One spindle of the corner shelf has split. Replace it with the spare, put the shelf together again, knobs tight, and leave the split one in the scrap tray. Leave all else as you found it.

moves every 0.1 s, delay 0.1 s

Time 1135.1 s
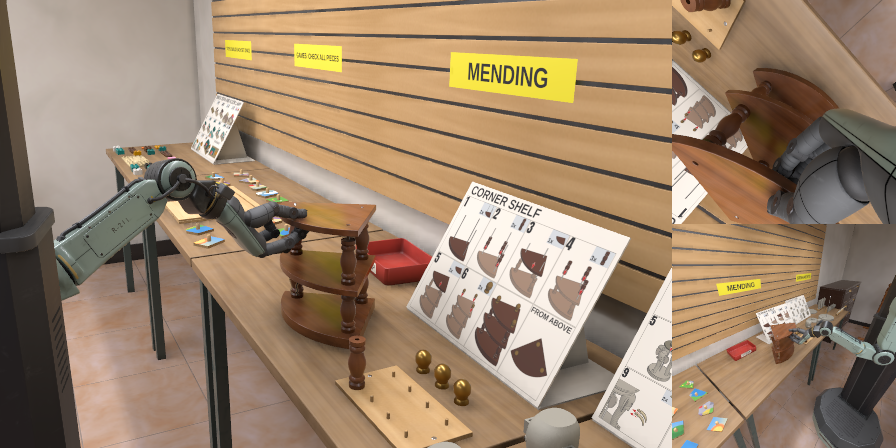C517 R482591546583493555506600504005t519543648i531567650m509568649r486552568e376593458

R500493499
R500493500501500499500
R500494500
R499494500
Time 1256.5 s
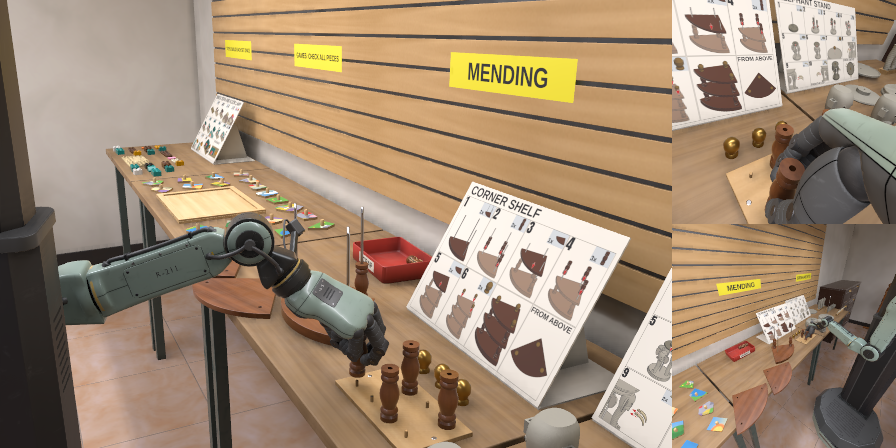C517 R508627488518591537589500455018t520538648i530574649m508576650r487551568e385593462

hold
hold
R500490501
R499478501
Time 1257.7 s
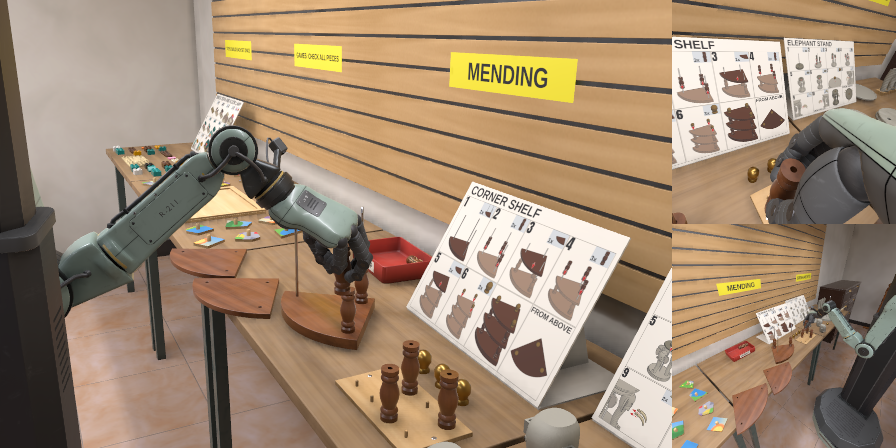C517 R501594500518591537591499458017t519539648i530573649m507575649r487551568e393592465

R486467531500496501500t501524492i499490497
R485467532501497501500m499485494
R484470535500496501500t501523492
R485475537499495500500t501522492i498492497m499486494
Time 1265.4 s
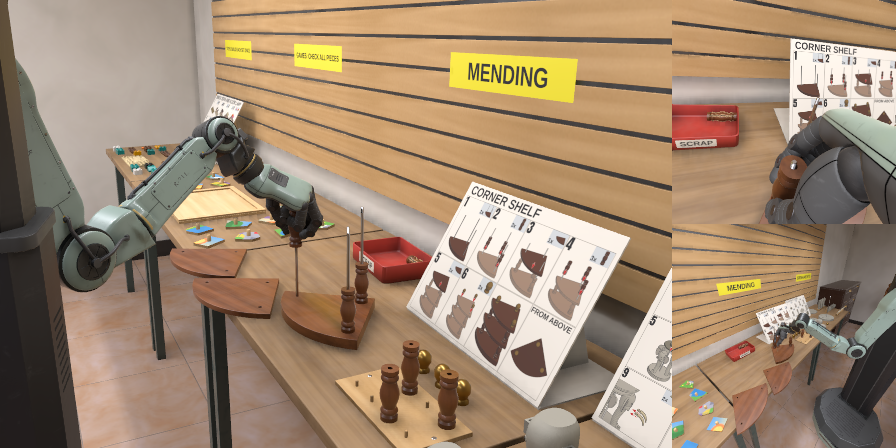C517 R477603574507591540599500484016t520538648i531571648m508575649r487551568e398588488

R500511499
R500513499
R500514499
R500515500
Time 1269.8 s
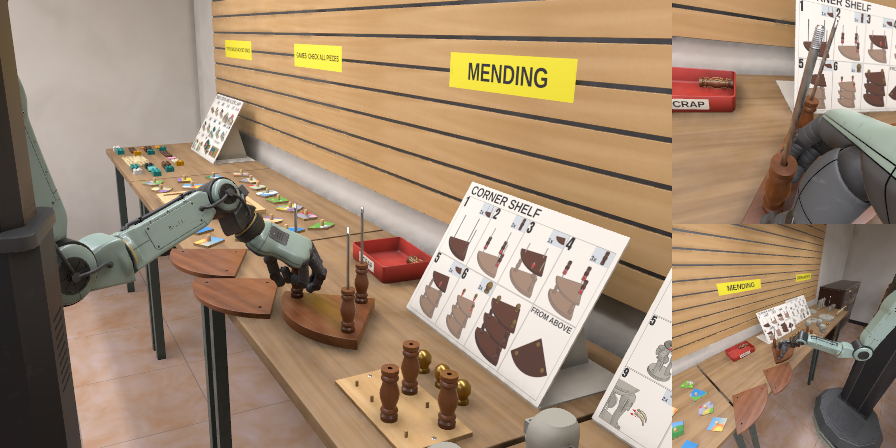C517 R477631570507591540599500483047t519523649i531589650m508589650r487549580e392590480

R497492481
R497491481
R497490481
R497490483
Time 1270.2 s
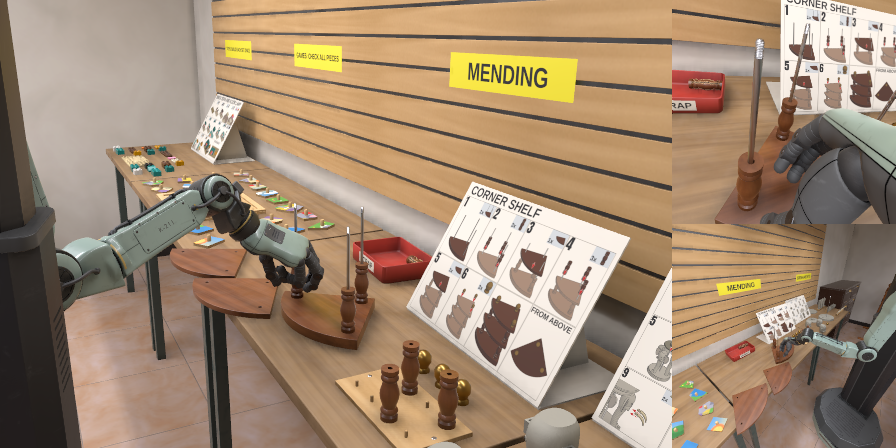C517 R476627562507591541599500483047t519523649i531589650m508589650r487549580e389592474

R497492486
R498494489
R499497494
hold
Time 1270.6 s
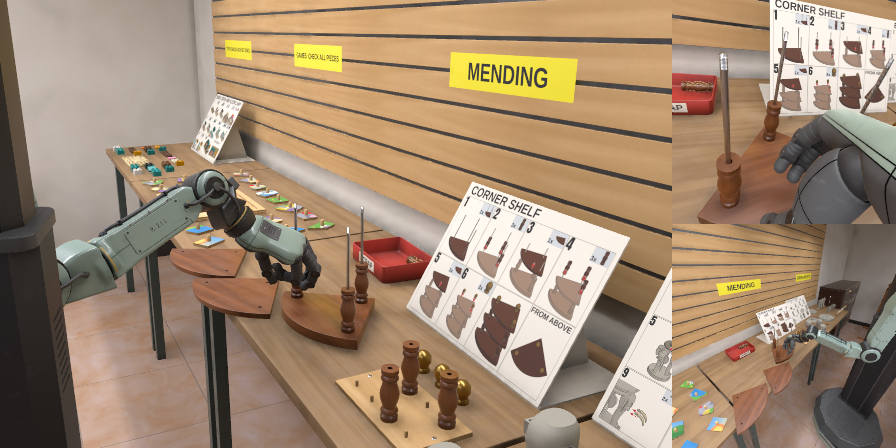C517 R475623556507591541599500483047t519523649i531589650m508589650r487549580e386592470

hold
R497501502498497499500t500502500i500499500m500498500
R492502503495494498500t500505499m500498499
R488504504492491497500t501511498i500495499m500495498r500500497
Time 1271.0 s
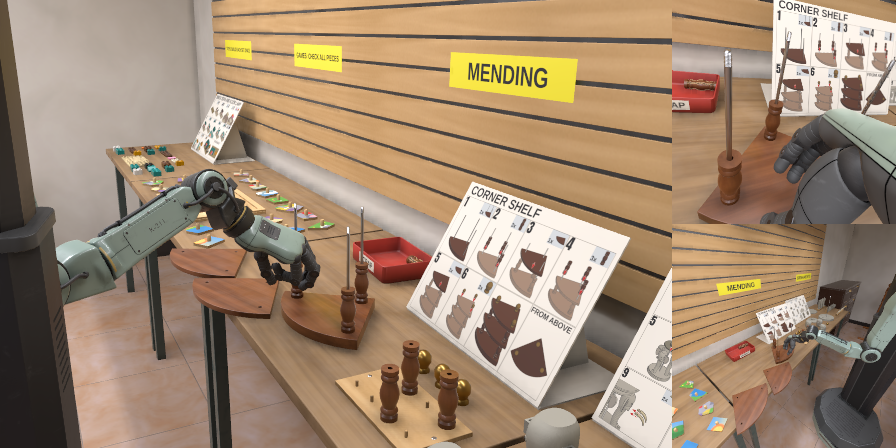C517 R474624556506592538599499487045t519524649i531588650m508588650r487549580e386592470

R485504505490489496500t500501500i500499500m500499500r500499500
R484505504490487496500r500500501
R484505503490487496500
R484505503489487496500
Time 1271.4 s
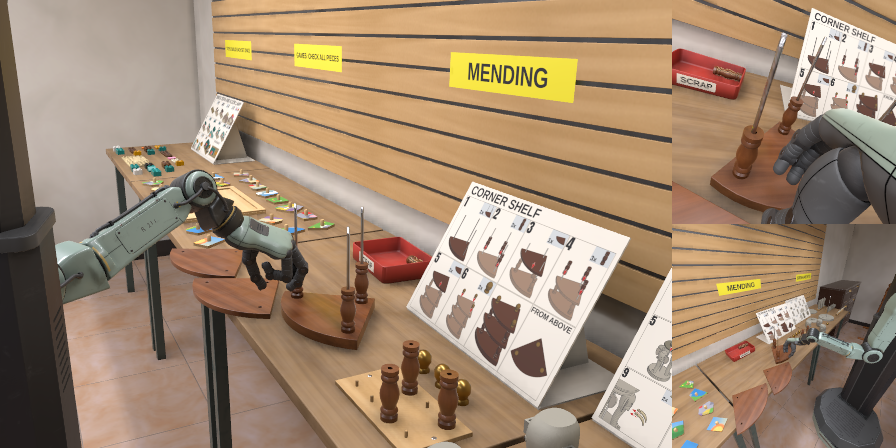C517 R467626558506596526600492505040t519527649i531587650m508586650r487548580e385593469

R484505503489487496500
R485505503490488496500
R486504503490488496500
R486503502490487496500
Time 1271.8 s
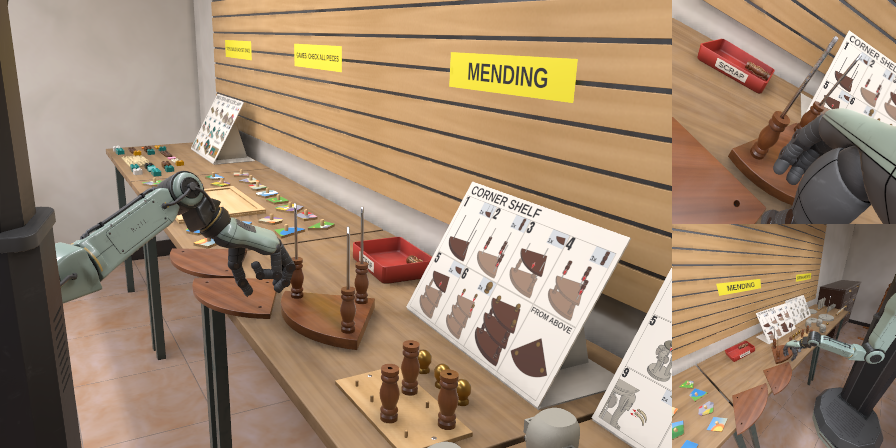C517 R460628558510599511596487526041t519526649i531587650m508586650r487549580e383593468

R486503502490487496500
R486503502490488496500
R486503501489488495500
R487503501489487495500
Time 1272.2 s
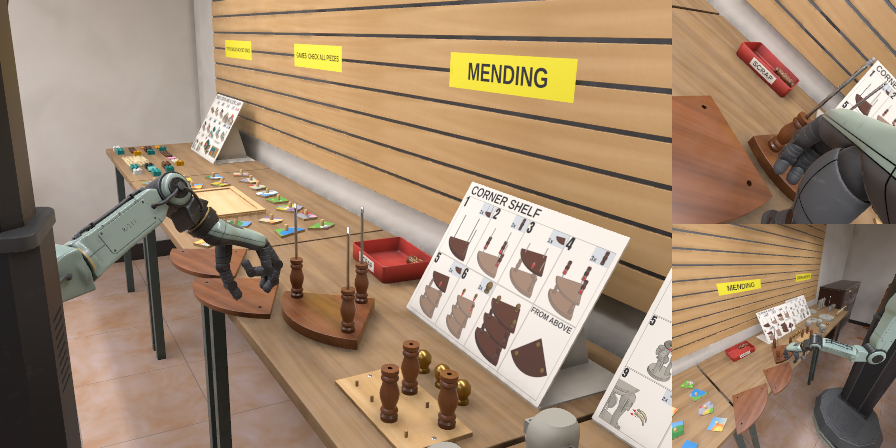C517 R454629558517599497588487546041t519526649i531587650m508586650r487549580e382593467

R487502500490488496500
R487502500490488496500
R488502500490488495500
R488502501490487495500
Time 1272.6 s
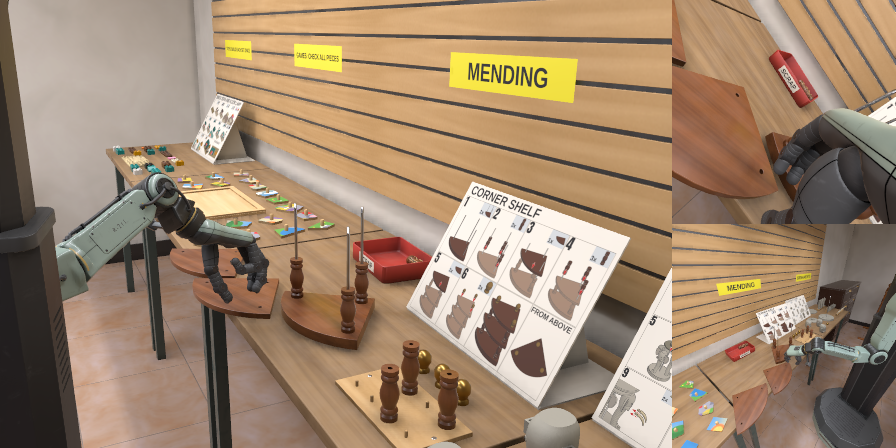C517 R449630558526595485576489564041t519526649i531587650m508586650r487549580e381593466

R488502501490487495500
R489501500490488495500
R489501499490488495500
R489500499489488495500
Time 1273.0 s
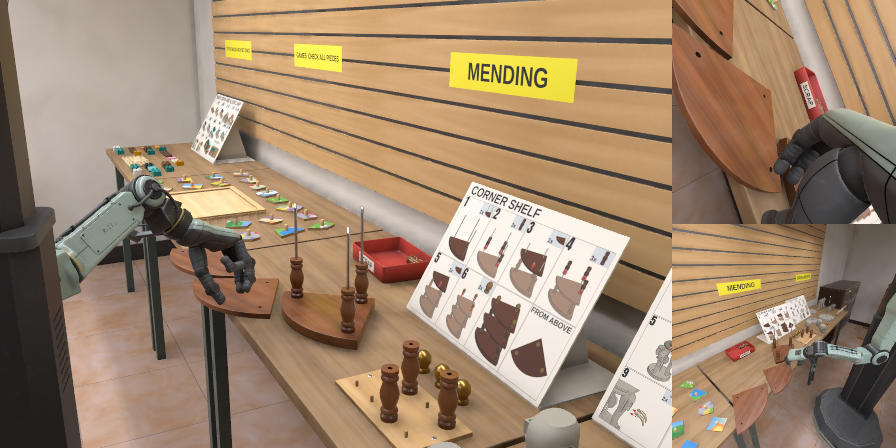C517 R444631558538590477561494579041t519526649i531587650m508586650r487549580e380593464

R489500500489488495500
R490500500490488494500
R490500499490488494500
R490499498490488495500
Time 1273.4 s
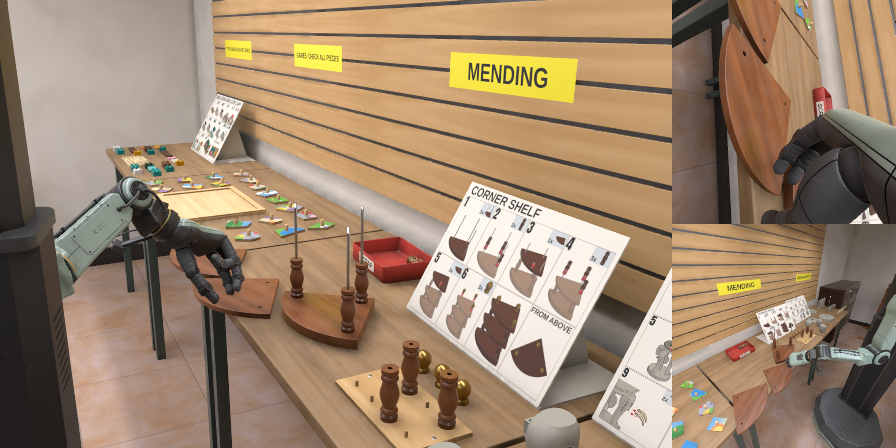C517 R440631557551581471545503589041t519526649i531587650m508586650r487549580e379593463

R490499499490488495500
R491500500490488494500
R491500499490488494500
R491500499490489494500
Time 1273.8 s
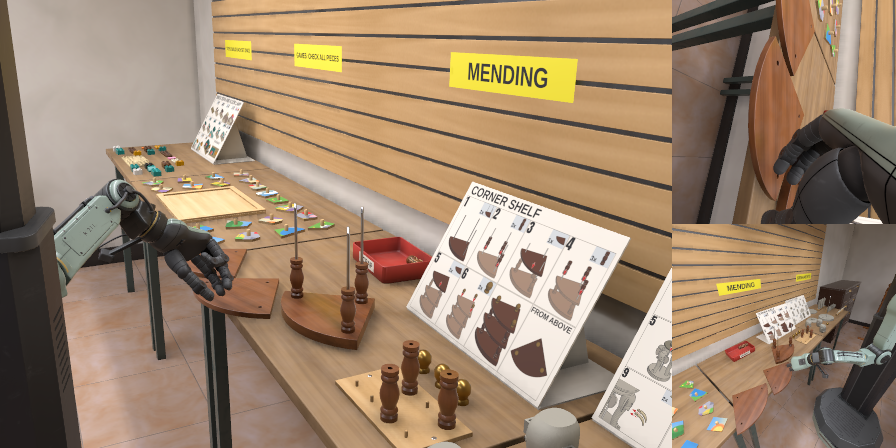C517 R436630556564571470529514595041t519526649i531587650m508586650r487549580e379593461

R492500499490489493500
R493499500490488493500
R494499500490488494500
R494500500490489494500
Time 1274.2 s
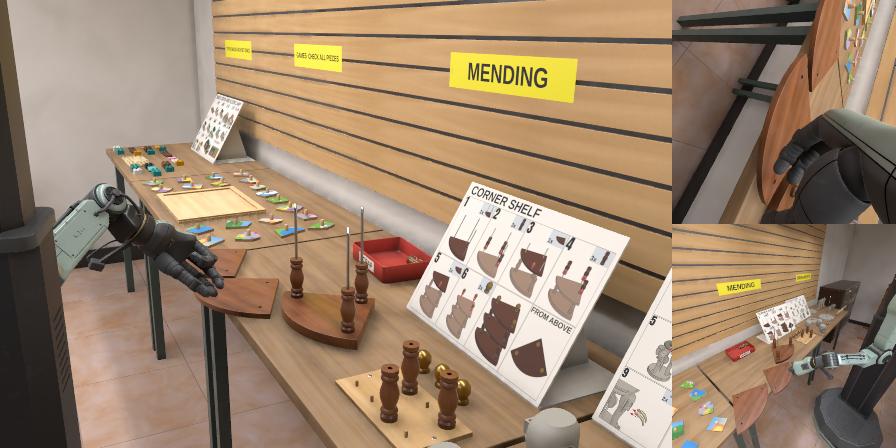C517 R433629556576559473513527595041t519526649i531587650m508586650r487549580e378593459

R494500500490489493500
R494500501490488493500
R495500500490488493500
R495500500490489493500
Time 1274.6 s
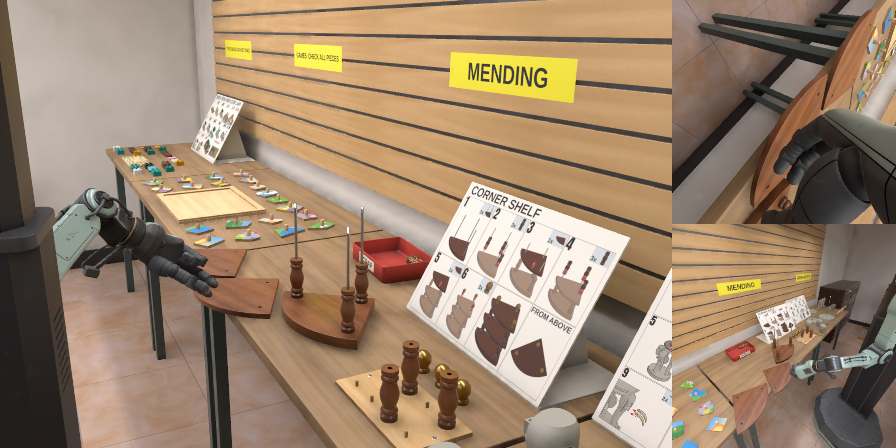C517 R431628557586546479500541591041t519526649i531587650m508586650r487549580e378593457

R495501501490489492500
R495501501490489492500
R496501501490489493500
R497501501490489493500
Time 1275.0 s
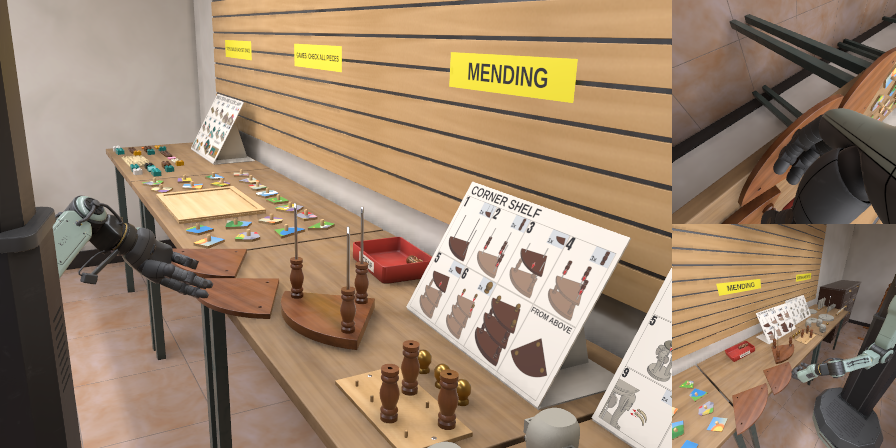C517 R429628557594532489491555583041t519526649i531587650m508586650r487549580e379593456

R497502501490489492500
R497503501490488492500
R497503501490488492500
R497504501490489492500
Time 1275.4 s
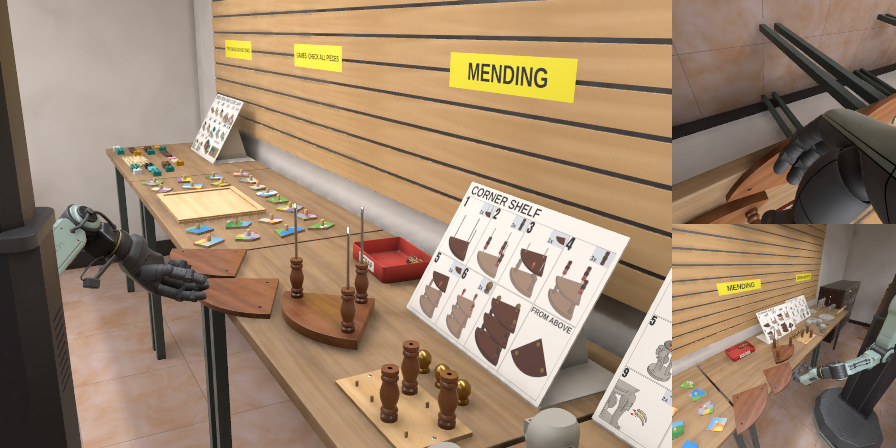C517 R428628558598520502485569571041t519526649i531587650m508586650r487549580e379593453

R498505502490489492500
R499507502490489492500
R499508501491489492500
R498508501491489492500
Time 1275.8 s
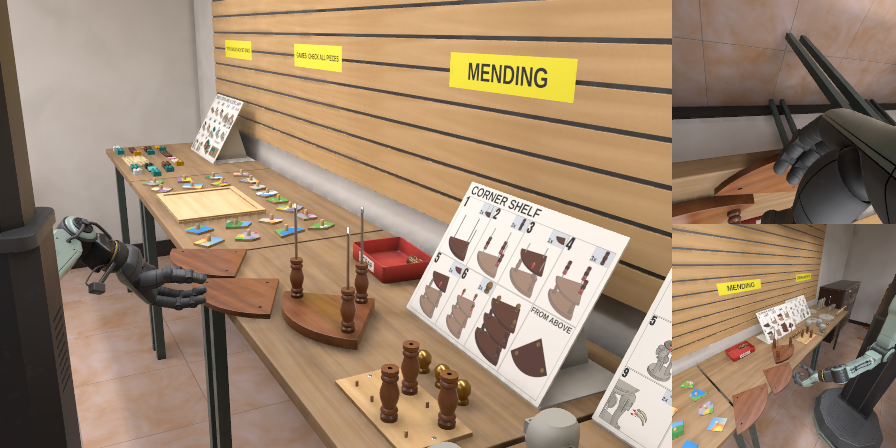C517 R428630560598508517483581556041t519526649i531587650m508586650r487549580e379593452

R498509501490489492500
R498509502490488492500
R498509501490488492500
R497509501490489492500
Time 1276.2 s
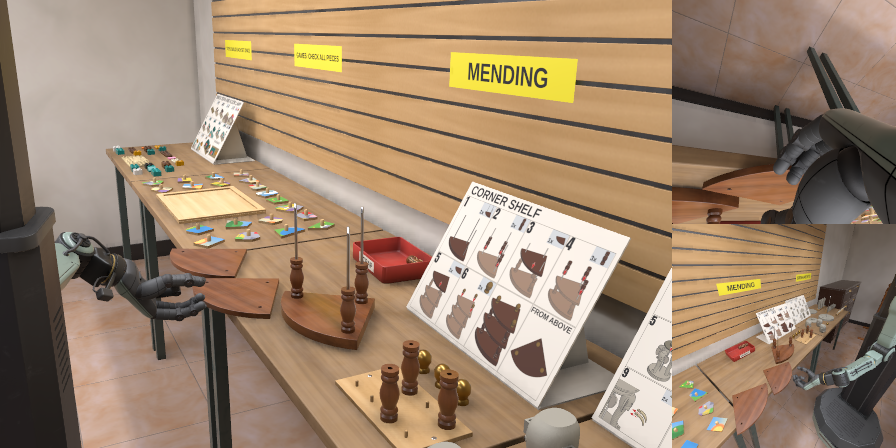C517 R427634561594500534486590541041t519526649i531587650m508586650r487549580e379592449

R497510501491489492500
R497510500491489492500
R496510500490489492500
R496510501490488492500
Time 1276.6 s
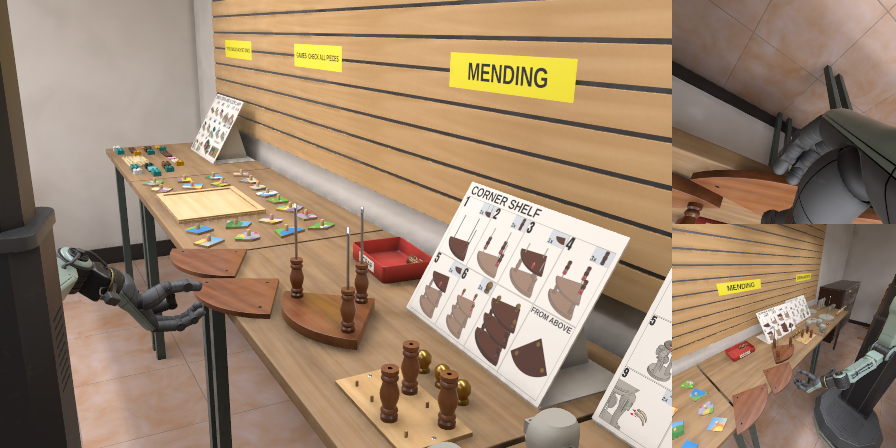C517 R425638562587494550492597525041t519526649i531587650m508586650r487549580e379592447

R496510501491489493500
R497507500495494496500
R499502500
hold
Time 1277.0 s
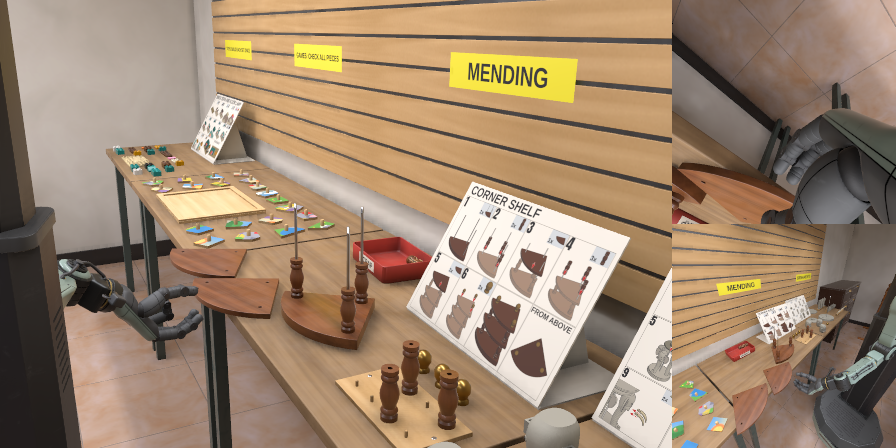C517 R423642563579492561499599514041t519526649i531587650m508586650r487549580e379592445

hold
R498506500496495497500
R497511501492490493500
R501511505494492494500
R506508509497496497500
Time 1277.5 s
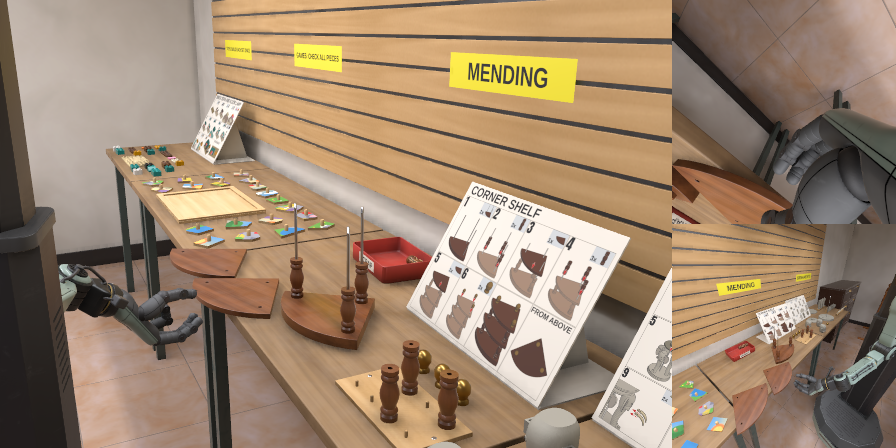C517 R422644563574492567503600509041t519526649i531587650m508586650r487549580e379592445

R505505506
R501502502
hold
hold
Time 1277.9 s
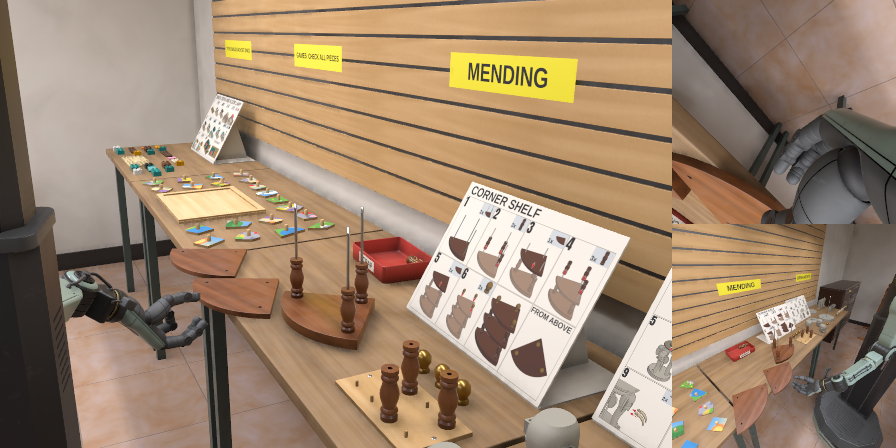C517 R424647566571492570506600506041t519526649i531587650m508586650r487549580e379592447

R503499503
R507499507
R510499510
R512499512
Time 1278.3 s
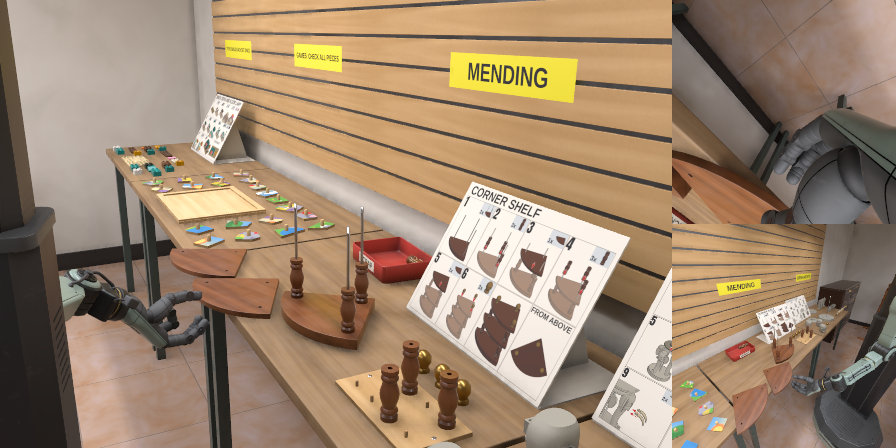C517 R425646567571492570505600506041t519526649i531587650m508586650r487549580e379592448

R514500513
R514500513
R510500511
R507500508
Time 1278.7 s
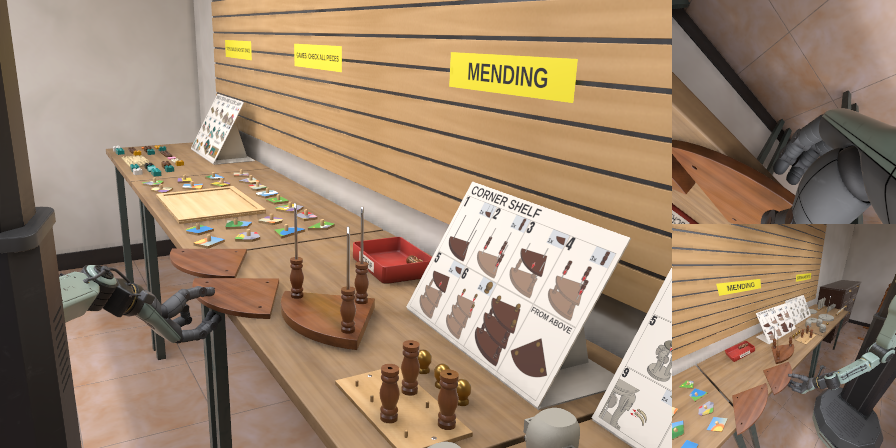C517 R431646573571492570505600506041t519526649i531587650m508586650r487549580e378593454

hold
hold
R501499501t500502500i500499500m500498500
Rt500505500i500496500m500495500
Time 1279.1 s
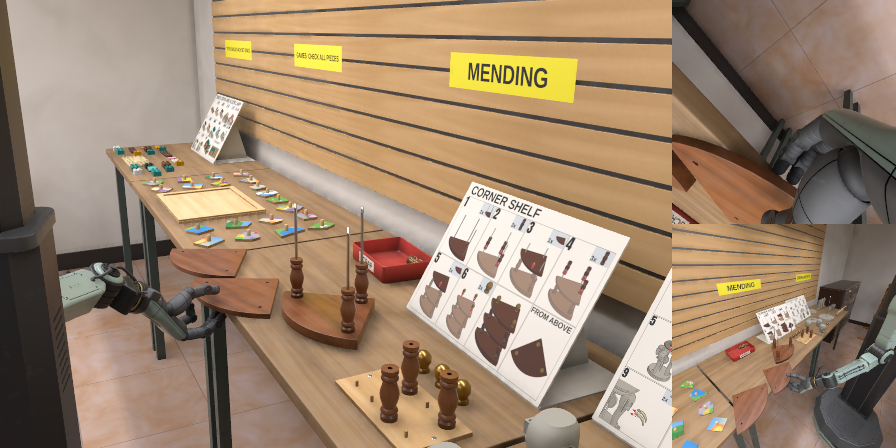C517 R433646575571492570505600506041t519526649i530587650m508586650r487549580e378593456

Rt500505500
Rt500505500i500496500m500495500
Rt500504500i500496500m500495500
Rt500504500i500496500m500495500
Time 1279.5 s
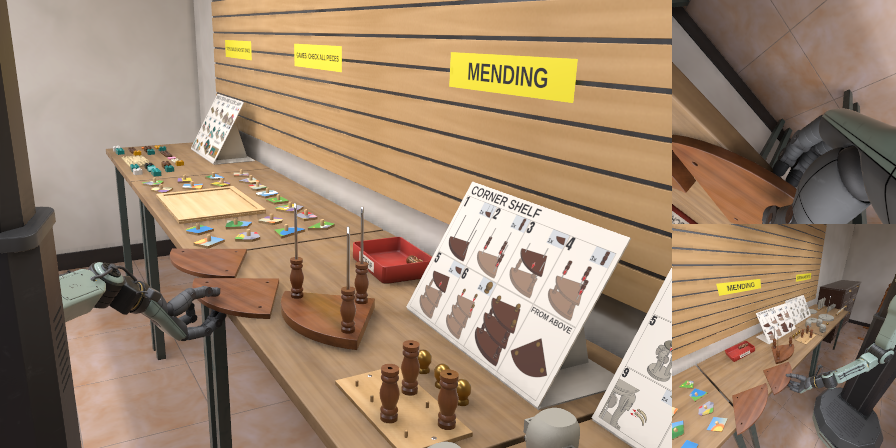C517 R433646575571492570505600506032t519531649i530584650m508581650r487549580e378593456

Rt500504500i501496500m500495500
Rt500504500i501496500m500495500
Rt500504500i500496500m500495500
Rt500504500i500495500m500495500
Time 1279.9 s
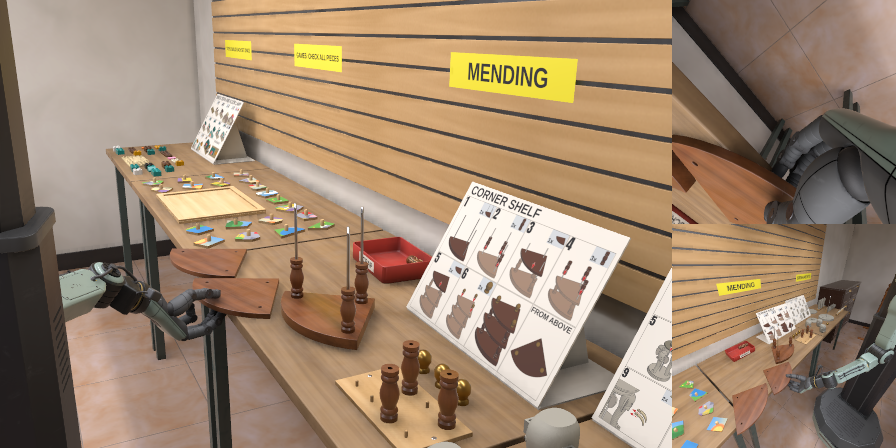C517 R433646575571492570505600506022t520536649i531579650m508575650r487549580e378593456

Rt500505500i500495500m500495500
Rt500500499i500495500m500495500
Rt500499500i500495500m500495500
Ri500495500m500499500
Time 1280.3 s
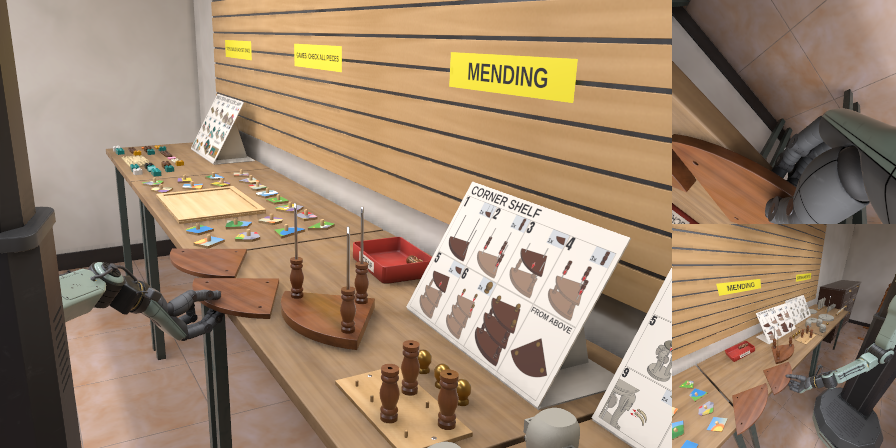C517 R433646575571492570505600506013t520539649i531574650m508569650r487549580e378593456

Ri500495500
Ri500495500
Ri500495500
Rt500503499i500499499m500498499
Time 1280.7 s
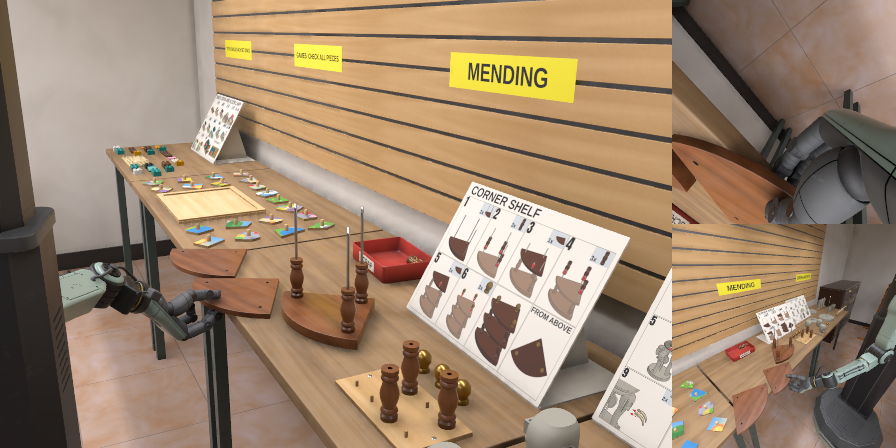C517 R433646575571492570505600506012t519538649i531568650m508568650r487549580e378593456

Rt502522493i498491496m499489495r500500498
Rt505540482i496482491m499481489r500500496
R500497500t506544477i495478489m498478487
R500494500t504537483i496481492m497482490r500500496
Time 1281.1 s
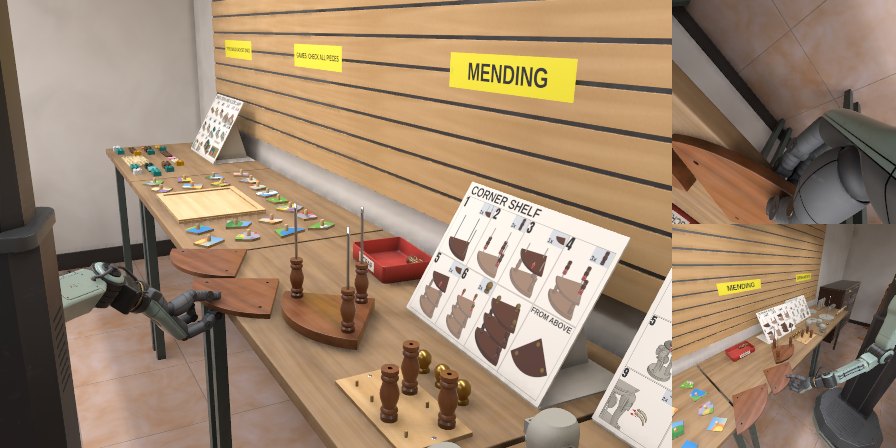C517 R433646575571492570505600506007t520541648i531567649m510567650r487549578e378593456

R500490500t504535484i498482492r500500497
R500487500t505537483i500480492m496481490r500500497
R500486500r500500497
R501487500t506542478i496479490m495479488r500501497
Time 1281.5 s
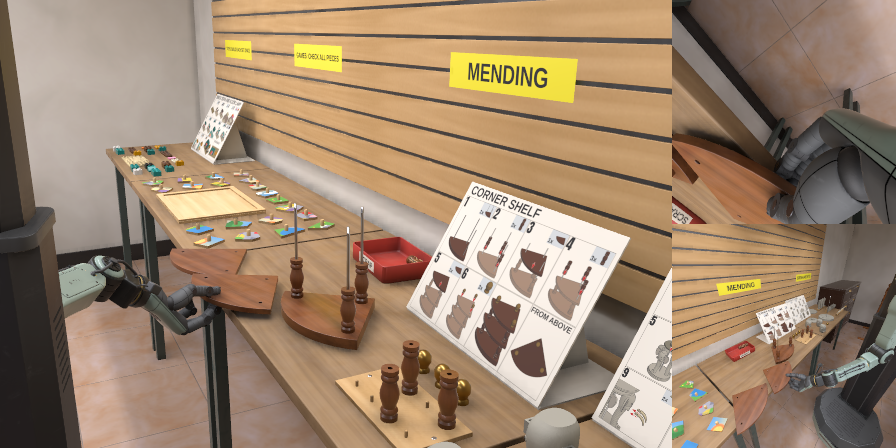C517 R433642575571493570505600506006t520542648i530566649m511566649r487549574e378593455

R500490500t507547474i495479489m494476485r500501497
R500493500t507549472i496477488m494475485r500501497
R500496500t507548473i497475488r500501497
Rm498476486
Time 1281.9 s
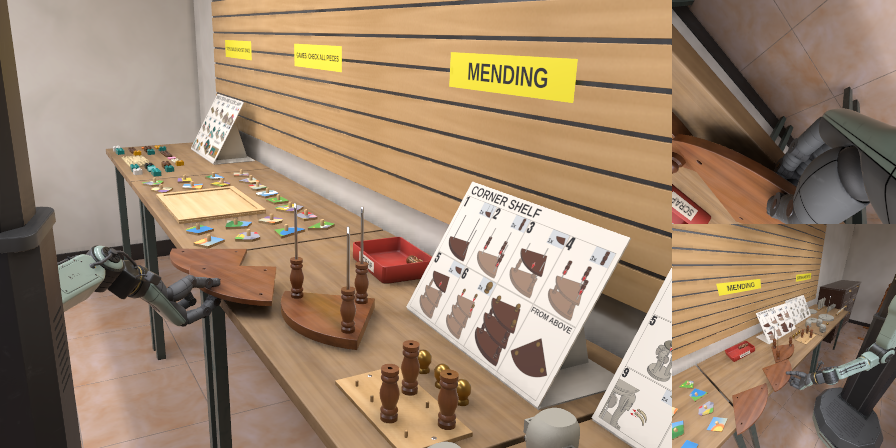C517 R433638575571493570505600506005t520542648i529567649m508566649r487550570e378593454

hold
Ri494477489r500501499
R500498500
R500491500
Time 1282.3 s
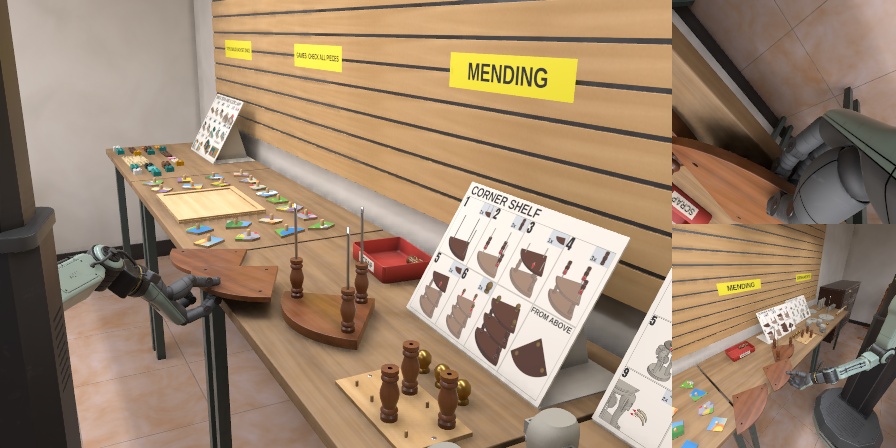C517 R433638575571492570505600506005t520542648i532566649m507566649r487551568e378593454

R499483499i495476488
R498474500
R497467500
R497464500i497474487
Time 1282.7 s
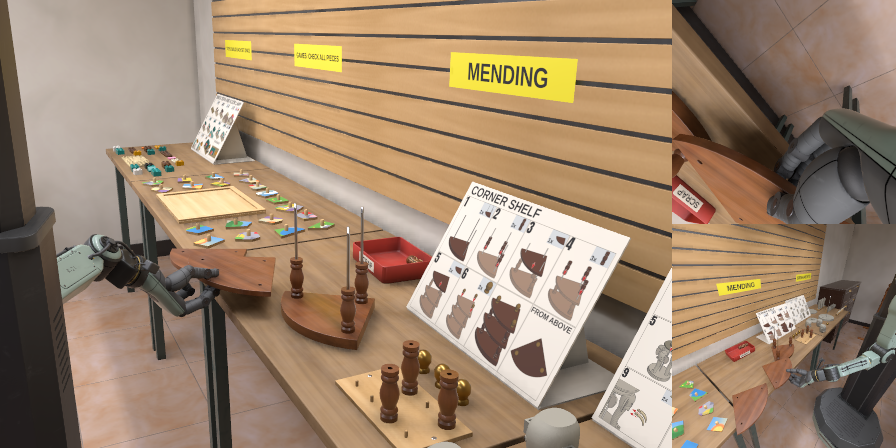C517 R432631575571493570505600506005t520542648i529567650m507566649r487551567e378593452

R498463499
R500463498
R503464497
R505465496501501499500
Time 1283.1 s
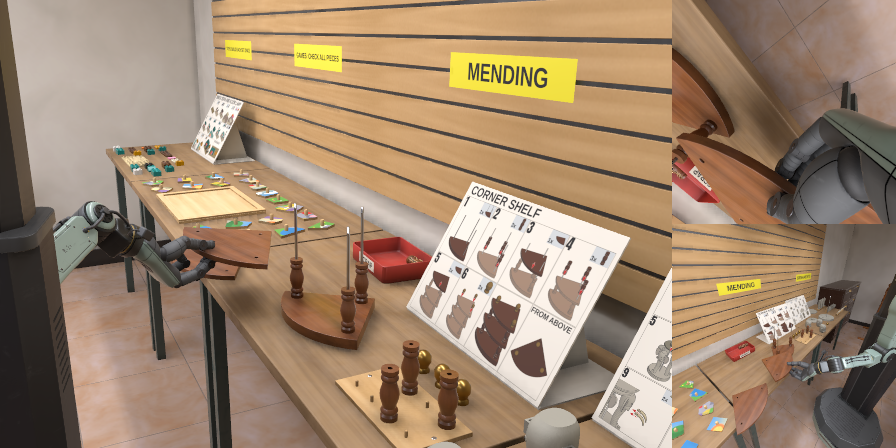C517 R431615575571493570504600505005t520542648i528567650m507566649r487551567e378593451

R507466495501503499500
R509466493501504499500
R511467491501503499500
R513468490502503499500
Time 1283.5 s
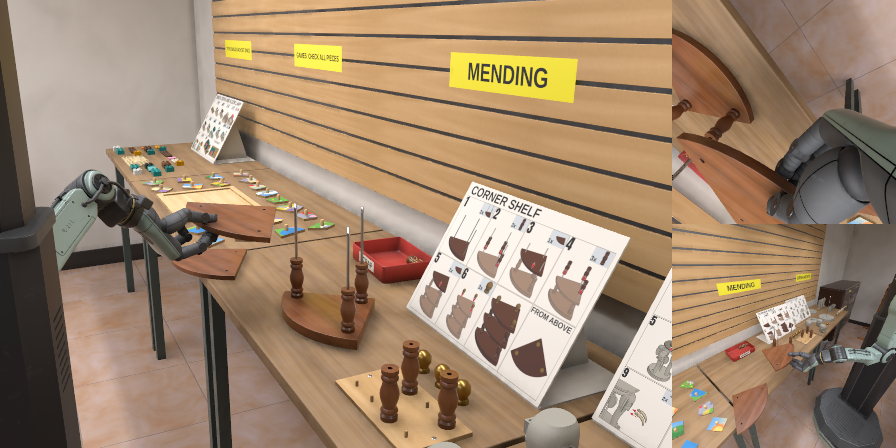C517 R434599572573493568505600505005t520542648i528567650m507565649r487551567e378593452

R515468489502504499500
R518471489501504499500
R521476489501504499500t506548473i497474487m499478487
R526482486501504499500
